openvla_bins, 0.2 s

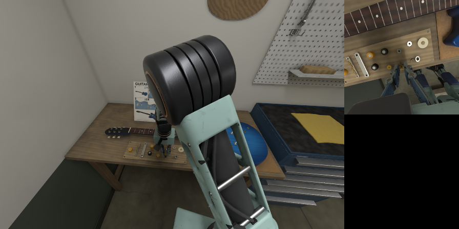R -37 217 692, -1 75 67, 100 7 -6, 16. Base. Head 15 42. Camera 688, 0 -74 -67

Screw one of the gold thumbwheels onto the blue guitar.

128 115 116 129 130 129 12 128 128 128 128 128
